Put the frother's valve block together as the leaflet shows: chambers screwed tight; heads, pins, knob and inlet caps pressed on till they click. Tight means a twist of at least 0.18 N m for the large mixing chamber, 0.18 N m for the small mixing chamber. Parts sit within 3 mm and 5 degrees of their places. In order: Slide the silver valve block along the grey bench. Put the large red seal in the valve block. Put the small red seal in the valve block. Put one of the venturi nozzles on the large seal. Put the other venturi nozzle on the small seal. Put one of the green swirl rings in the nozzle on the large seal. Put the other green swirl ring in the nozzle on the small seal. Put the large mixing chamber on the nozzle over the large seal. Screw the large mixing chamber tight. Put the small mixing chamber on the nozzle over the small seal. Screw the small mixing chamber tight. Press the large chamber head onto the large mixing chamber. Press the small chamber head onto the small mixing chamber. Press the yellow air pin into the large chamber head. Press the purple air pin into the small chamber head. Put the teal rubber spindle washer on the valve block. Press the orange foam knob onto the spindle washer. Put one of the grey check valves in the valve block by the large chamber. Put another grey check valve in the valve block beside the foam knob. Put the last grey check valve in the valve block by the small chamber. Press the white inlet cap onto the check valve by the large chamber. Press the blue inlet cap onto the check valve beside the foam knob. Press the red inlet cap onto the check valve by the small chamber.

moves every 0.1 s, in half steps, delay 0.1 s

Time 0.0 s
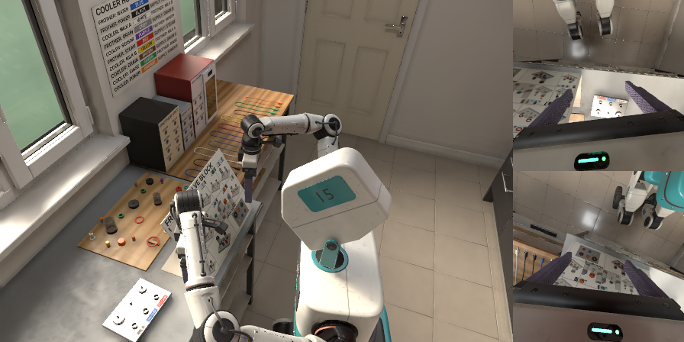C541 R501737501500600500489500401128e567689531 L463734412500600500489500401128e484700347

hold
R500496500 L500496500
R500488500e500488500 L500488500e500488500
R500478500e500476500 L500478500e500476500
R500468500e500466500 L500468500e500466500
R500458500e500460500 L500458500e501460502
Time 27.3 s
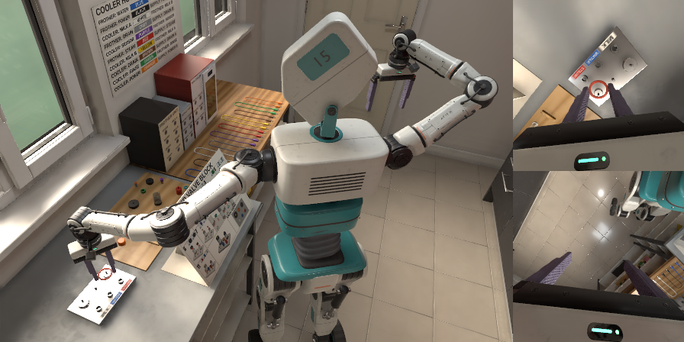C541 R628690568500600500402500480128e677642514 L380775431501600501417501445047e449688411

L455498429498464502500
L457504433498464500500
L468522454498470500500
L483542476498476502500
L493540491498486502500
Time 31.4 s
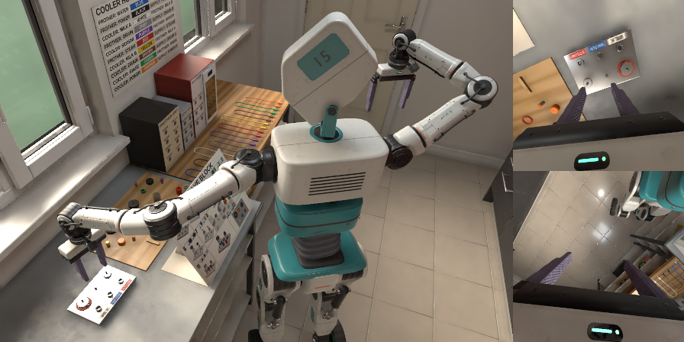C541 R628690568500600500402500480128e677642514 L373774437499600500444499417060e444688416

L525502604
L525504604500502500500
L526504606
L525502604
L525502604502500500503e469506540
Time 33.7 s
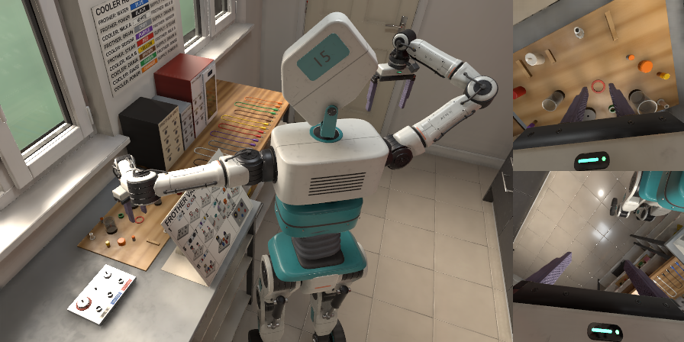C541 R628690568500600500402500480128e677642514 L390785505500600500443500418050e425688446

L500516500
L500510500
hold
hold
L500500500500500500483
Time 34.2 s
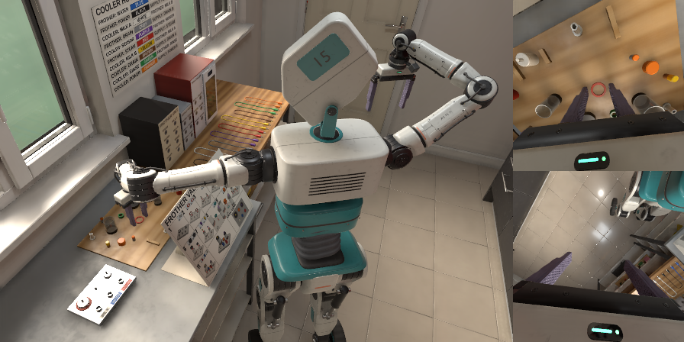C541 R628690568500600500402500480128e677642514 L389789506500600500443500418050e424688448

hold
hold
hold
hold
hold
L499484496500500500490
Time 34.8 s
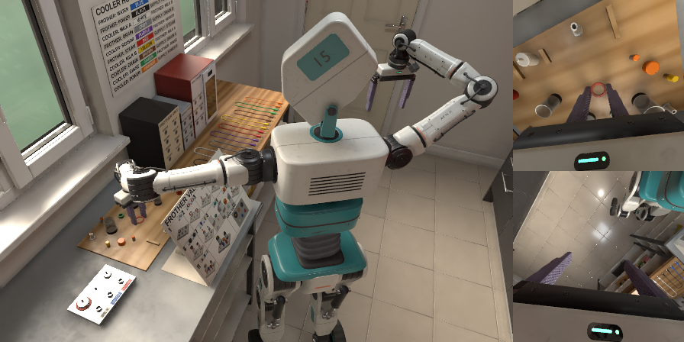C541 R628690568500600500402500480128e677642514 L390789506500600500443500418037e424688448

L498468488500500500490
L493464461500500500490
L487466429500502500500
L486474409500504498500e528498432
L486484403500504498500e532500435
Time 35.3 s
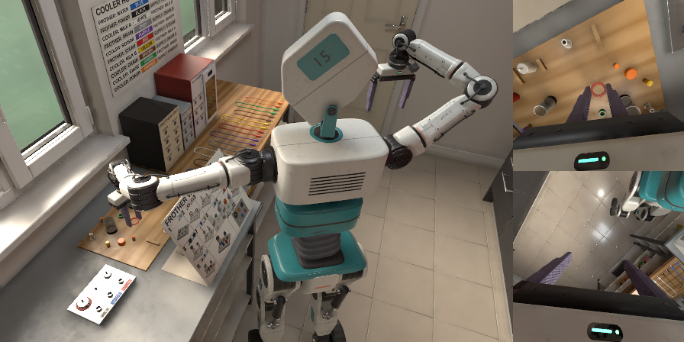C541 R628690568500600500402500480128e677642514 L388781494500600500442500418037e428687439

L483488401500504500500e535498439
L483486401498506500500e534498447
L483486401498506500500
L483486401500506500500
L483486401500506500500
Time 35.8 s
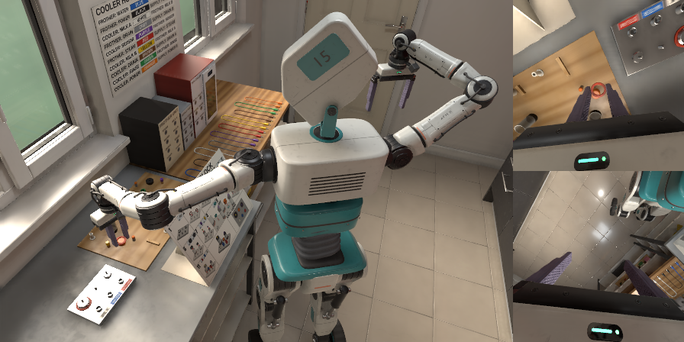C541 R628690568500600500402500480128e677642514 L383777467500600500438500422037e438686423

L484486403500504500500
L484490405498504500500
L485498413498504500500
L488522441
Re500500500 L494540470e500524500
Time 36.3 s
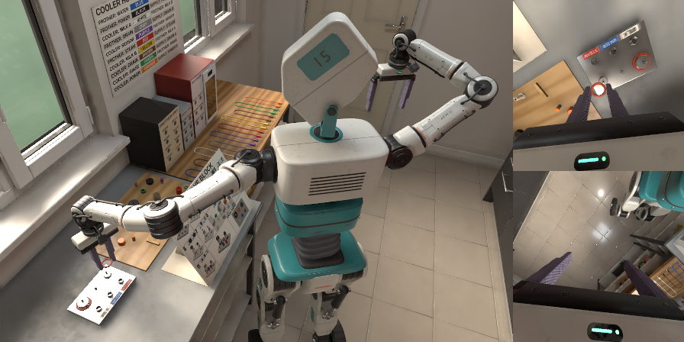C541 R628690568500600500402500480128e677642514 L379775441500600500435500424037e445685414

L496538488
L499526496
L500514500
hold
hold
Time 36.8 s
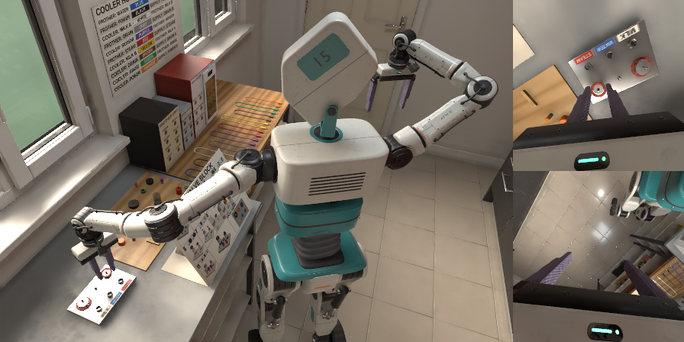C541 R628690568500600500402500480128e677642514 L379783439500600500435500424037e445689415

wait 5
L500502500
L500504500
L500508500
L500510502
L500512502
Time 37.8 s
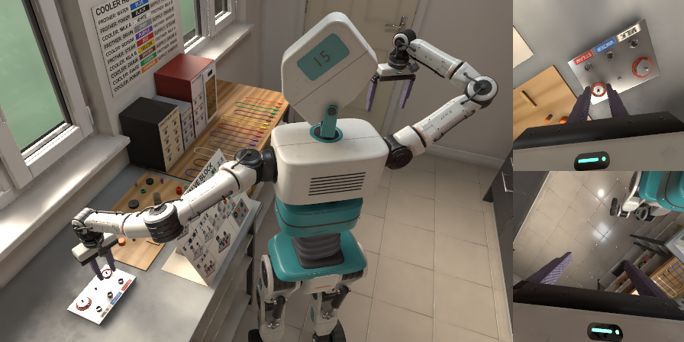C541 R628690568500600500402500480128e677642514 L379784439500600500435500424037e445690415

L500512500
L500512500
L500508500
hold
hold
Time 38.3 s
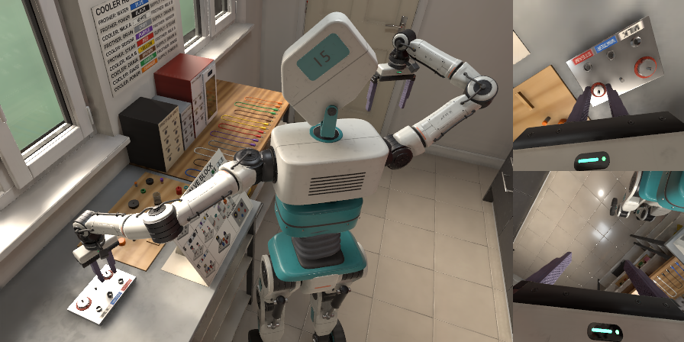C541 R628690568500600500402500480128e677642514 L379787439500600500435500424037e444691415

L500500498500500500514
L500500498500500500511
hold
hold
hold
hold
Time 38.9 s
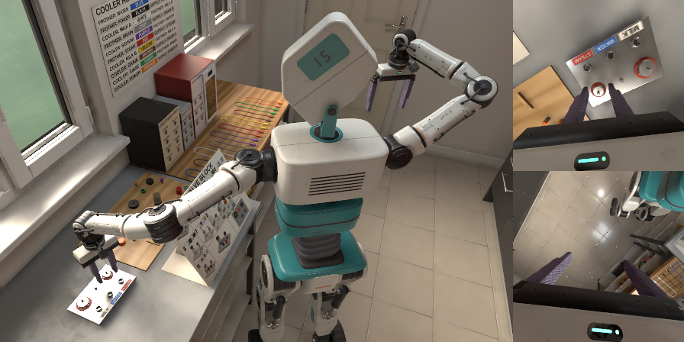C541 R628690568500600500402500480128e677642514 L379787439500600500435500424048e444691415

hold
L500488502500504500500
L499474504500508498497
L493470511498518498507
L488474520498530496497
L485482524496536497500
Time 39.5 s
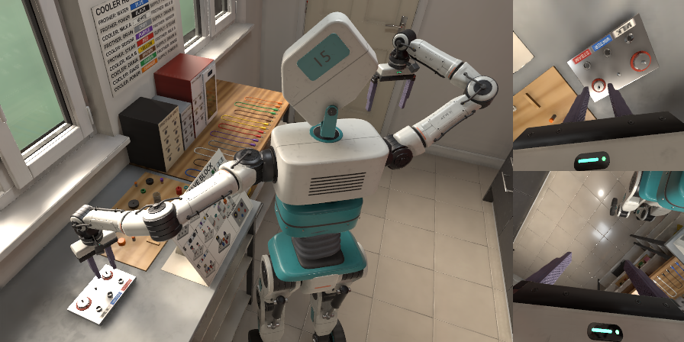C541 R628690568500600500402500480128e677642514 L378782441501600499427500432045e444689416

L481488527496536497495
L481492529496536499500
L481494529496534499497
L481494529496534499500
L480494529496536499497
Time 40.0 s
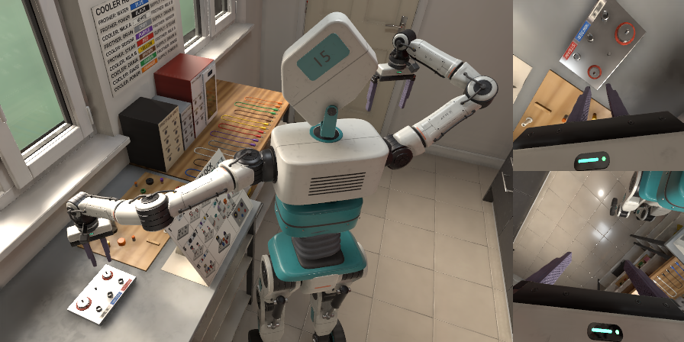C541 R628690568500600500402500480128e677642514 L373779448503600494408500461037e437688423

L481496529494536499500
L481496529494536499497
L480494529496536501500
L480494529496536501500
L481494529494536501500
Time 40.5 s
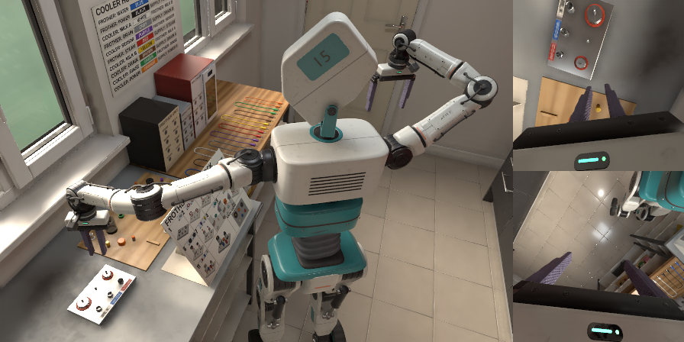C541 R628690568500600500402500480128e677642514 L367777456501599489400500495031e432688431

L481494529494534501495
L481496529494534501500
L481496529496536501500
L481494529496536502500
L481494529496536502500
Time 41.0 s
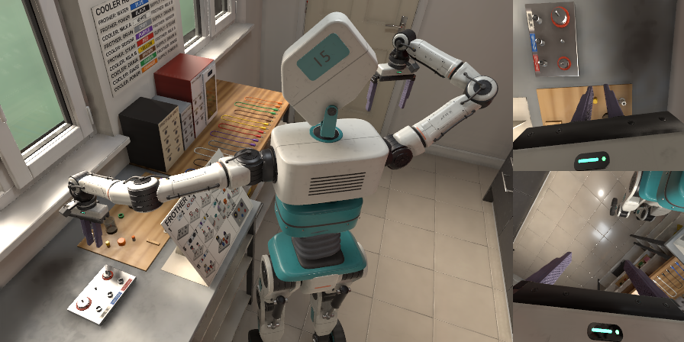C541 R628690568500600500402500480128e677642514 L362776464496599485404501529026e428688439

L481494529494536503500
L480496529494534503503
L481496529496534502500
L481494529497536504500
L481494529497536504495
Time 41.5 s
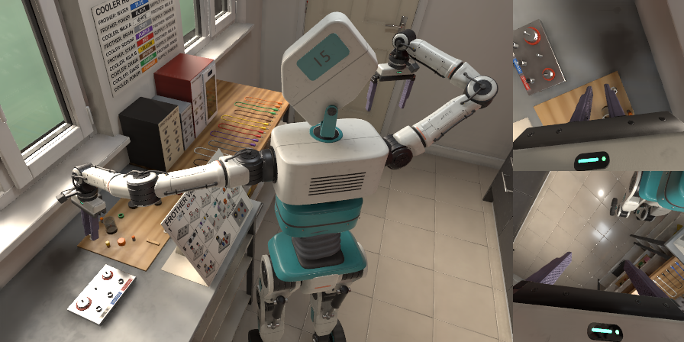C541 R628690568500600500402500480128e677642514 L357774472488598483420501560029e426687444

L481496529497536504500
L481500529497536504500
L481506529499534504505
L484516520499534504500
L492526513499532504500
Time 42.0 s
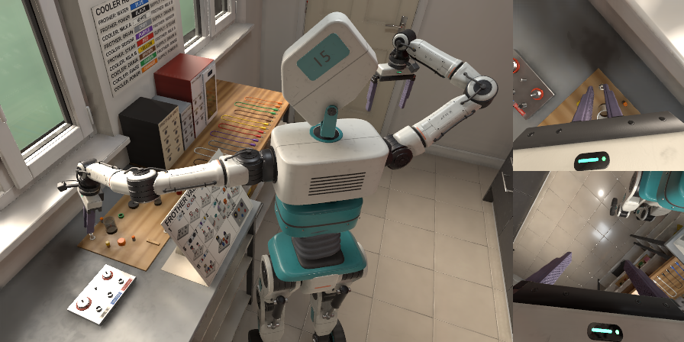C541 R628690568500600500402500480128e677642514 L351775480478597486445500584024e425687447

L497528506498520502500
L498524500
L498514500
L500504500
hold
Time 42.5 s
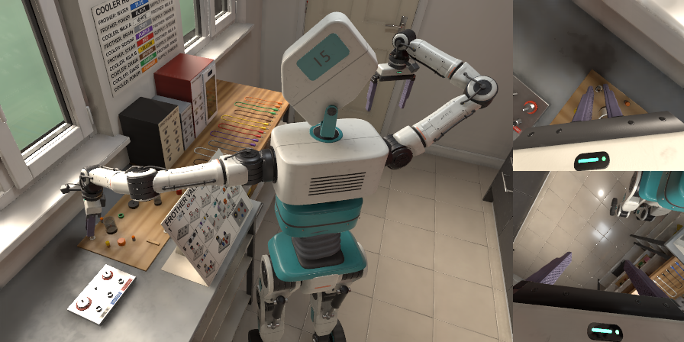C541 R628690568500600500402500480128e677642514 L350780481475596488456500590024e424688449

hold
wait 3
L502518500
L502534500
L502532502500502500500
L500520500
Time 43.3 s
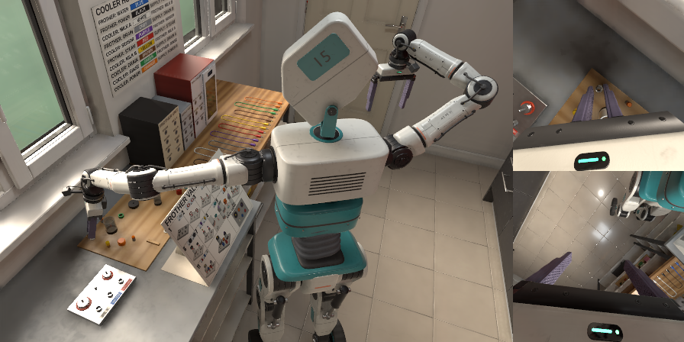C541 R628690568500600500402500480128e677642514 L351784481475596488456500590024e424688451

L500510500
hold
L500502500
L500500500500500500476
L500500500
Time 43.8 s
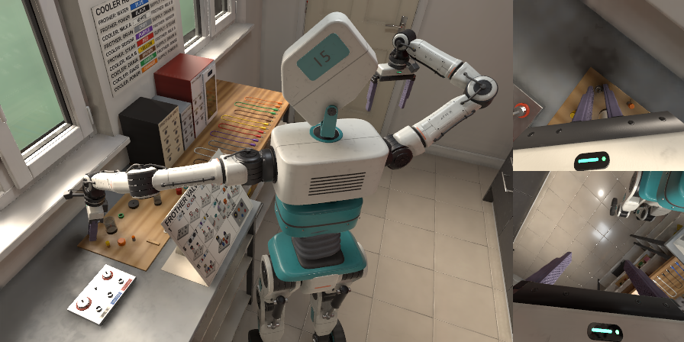C541 R628690568500600500402500480128e677642514 L351787481475596488457500590024e423688452

hold
hold
hold
hold
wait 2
L502484498500498500500
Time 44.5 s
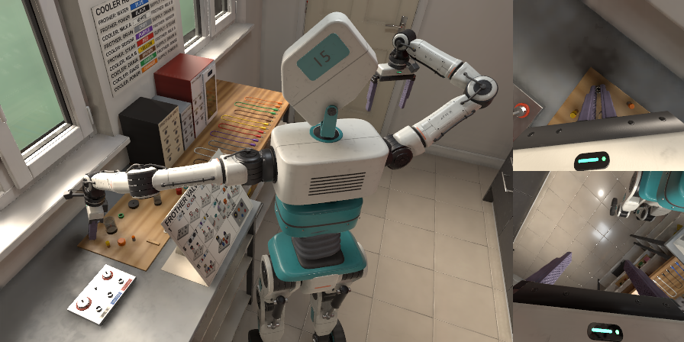C541 R628690568500600500402500480128e677642514 L351787481475596488457500590011e423688452

L502466488500496500500e508500471
L509462457500490500500e515498448
Re502502500 L517466427500484500500e523498430
L521472409500480500500
L524480402500478500500
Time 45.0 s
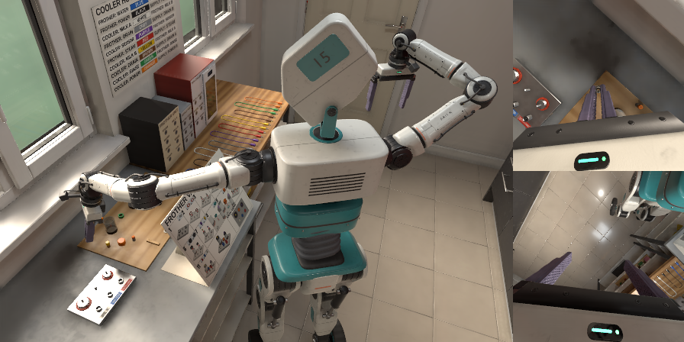C541 R628690568500600500402500480128e677642514 L354779470476596486448500586011e427688441

L523484400500476498500
L522484400500474498500
L522484402500474500500e536496447
L523484400500474500500
L523484400500474498500
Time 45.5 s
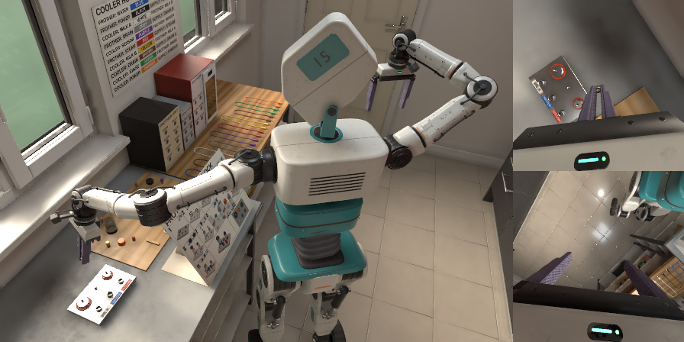C541 R628690568500600500402500480128e677642514 L360774442480596481429499571011e436685424

L523482400498474498500
L522484404498476500500
L521490409500478500500
L515510429500480500500
L509528457500484500500
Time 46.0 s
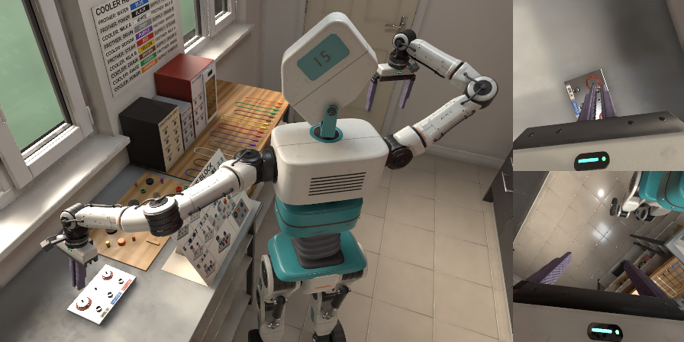C541 R628690568500600500402500480128e677642514 L367770415486596477415500553011e445683414

L504532481
L501524496498498500500
L500512500
hold
hold
